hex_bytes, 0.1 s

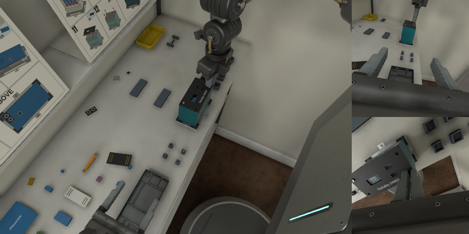R 125 619 500, 0 100 0, 68 0 73, 5. L -79 602 137, 45 14 88, 89 0 -46, 84. Base. Camera 1585, 2 86 51, 100 -2 0

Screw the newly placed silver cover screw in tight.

7F380580180F8169FDE798008008008008008003CE800800800
